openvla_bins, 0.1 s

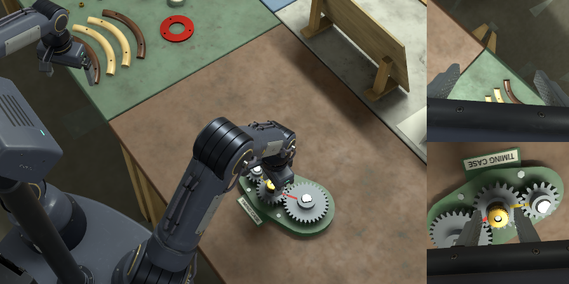R 154 110 1670, 3 52 85, -49 -73 47, 45. L -371 -172 1666, 4 52 85, -96 -23 18, 108. Camera 1569, -4 -52 -85

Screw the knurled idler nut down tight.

128 128 128 128 128 128 98 128 128 128 128 128 128 250
